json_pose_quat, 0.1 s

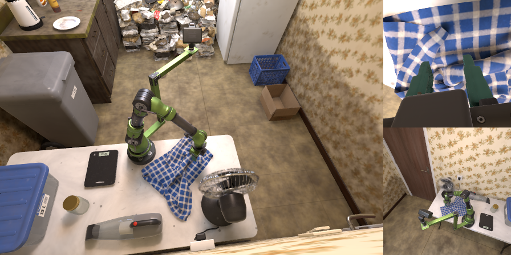R 301 164 835, -2 0 -100, 5 -100 0, 43. Camera 534 -223 1819, -32 44 -84, 78 62 3
{"arm": {"position": [0.301, 0.164, 0.835], "rotation": [0.001, -1.000, -0.025, 0.010], "gripper": 0.043}}

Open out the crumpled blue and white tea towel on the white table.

{"arm": {"position": [0.305, 0.171, 0.827], "rotation": [0.003, -0.999, -0.044, -0.001]}}
